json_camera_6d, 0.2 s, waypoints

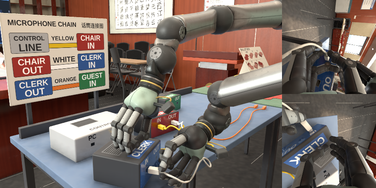R -33 126 612, -37 92 -14, -64 -36 -68, 3, tips 0 -11 145, 23 10 147, 0 10 147, -23 10 147. L 55 176 596, -70 46 -55, -24 -87 -42, 4, tips 0 4 142, 23 -26 146, 0 -17 148, -23 19 112. Base. Camera 1135, 0 -97 -22
{"right": {"position": [-0.033, 0.126, 0.612], "rotation": [0.674, 0.159, -0.721, -0.641, -0.358, -0.679], "gripper": 0.003, "thumb": [0.000, -0.011, 0.145], "index": [0.023, 0.010, 0.147], "middle": [0.000, 0.010, 0.147], "ring": [-0.023, 0.010, 0.147]}, "left": {"position": [0.055, 0.176, 0.596], "rotation": [0.669, 0.161, -0.725, -0.245, -0.874, -0.420], "gripper": 0.004, "thumb": [0.000, 0.004, 0.142], "index": [0.023, -0.026, 0.146], "middle": [0.000, -0.017, 0.148], "ring": [-0.023, 0.019, 0.112]}, "base": [0.000, 0.000, 0.000]}

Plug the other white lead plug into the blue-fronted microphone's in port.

{"right": {"position": [-0.034, 0.132, 0.614], "rotation": [0.675, 0.160, -0.721, -0.641, -0.356, -0.680], "gripper": 0.011, "thumb": [0.000, -0.018, 0.148], "index": [0.023, 0.010, 0.147], "middle": [0.000, 0.010, 0.147], "ring": [-0.023, 0.010, 0.147]}, "left": {"position": [0.055, 0.176, 0.596], "rotation": [0.669, 0.160, -0.726, -0.246, -0.874, -0.419], "gripper": 0.000, "thumb": [0.000, 0.000, 0.139], "index": [0.023, -0.027, 0.146], "middle": [0.000, -0.009, 0.146], "ring": [-0.023, 0.019, 0.112]}, "base": [0.000, 0.000, 0.000]}
